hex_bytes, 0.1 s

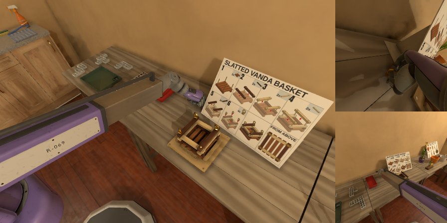R 76 695 677, 12 99 -2, 98 -12 -15, 0, tips 18 43 103, 20 54 103, 7 36 86, -9 31 79, -18 32 71. Base. Camera 1485, -10 73 68, 99 14 0

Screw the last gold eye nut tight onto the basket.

7FE8077BA800800800FF68008137FA8047ED7F58007F37E68007FA7ED80A7F87E2800800800
